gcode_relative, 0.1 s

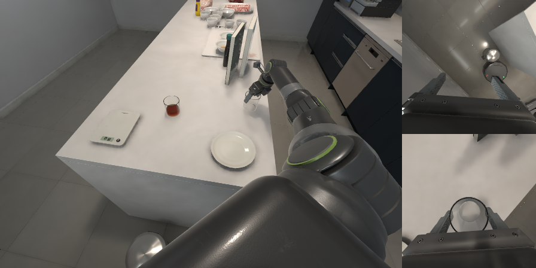R 550 -678 75, 34 0 -94, 0 -100 0, 80. L 471 640 480, 0 0 -100, 0 -100 0, 110. Camera 119 -44 637, 52 -37 -77, -57 -82 0

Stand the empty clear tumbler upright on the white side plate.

T1 G91 G1 X0.1 Y0.0 Z0.9 A0.0 B0.0 C0.0 S74.0
T2 G91 G1 X-0.1 Y0.0 Z0.0
